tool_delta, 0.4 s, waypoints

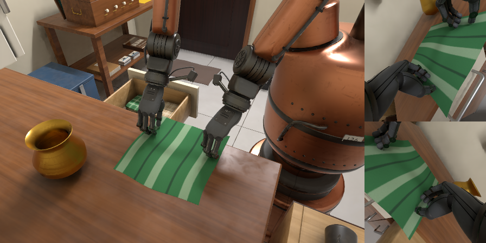R -75 444 468, 0 100 -1, -38 -1 -93, 21, tips 12 22 104, 18 56 105, 3 56 105, -10 56 102. L 75 444 395, 0 100 0, 67 0 74, 20, tips 13 -23 105, 17 -55 105, 4 -56 105, -10 -56 102. Camera 1319, 0 67 74, 100 1 0

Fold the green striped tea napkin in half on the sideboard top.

R499490491493500500541t500473499i500515500m500515500r500514500 L502512489506499500544t500525499i500483500m500484500r500485500
